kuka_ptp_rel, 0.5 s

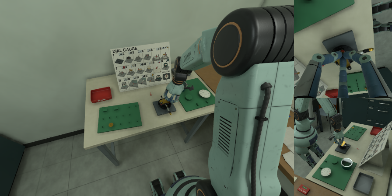R joints 14 20 107 10 44 -150, 446 -88 84, 3 8 -100, -63 78 5, 4, tips 0 -11 145, 8 5 145, -8 5 145. Torso joints 255. Base. Head -17 50. Camera 47 188 649, 62 -19 -76, -29 -96 0

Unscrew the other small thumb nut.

PTP_REL {A1 0.10, A2 -0.04, A3 -0.04, A4 0.44, A5 0.28, A6 -2.41}
GRIP(11.7)
SET_thumb({thumb_x 0.0, thumb_y -4.8, thumb_z 0.4})
SET_index({index_x 5.0, index_y 5.1, index_z 0.9})
SET_middle({middle_x -5.1, middle_y 2.9, middle_z 1.2})
